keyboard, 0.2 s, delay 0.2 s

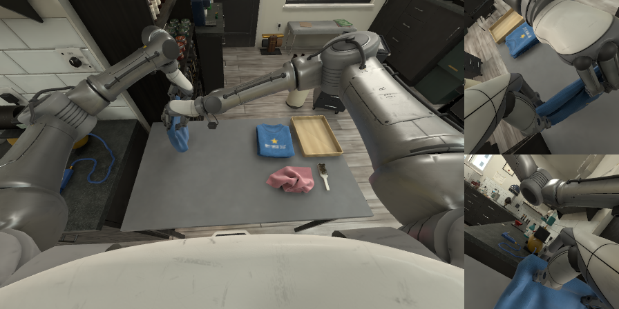R -240 453 415, -56 83 -3, -83 -56 0, 4, tips 16 35 135, 26 53 135, 9 56 138, -11 53 132. L -235 453 544, -47 88 -2, -88 -47 -1, 4, tips 16 -33 135, 25 -52 135, 9 -53 136, -11 -52 132. Base. Camera 680, 0 84 54, 100 0 0

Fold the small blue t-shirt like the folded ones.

R> d1 x3 L> x4
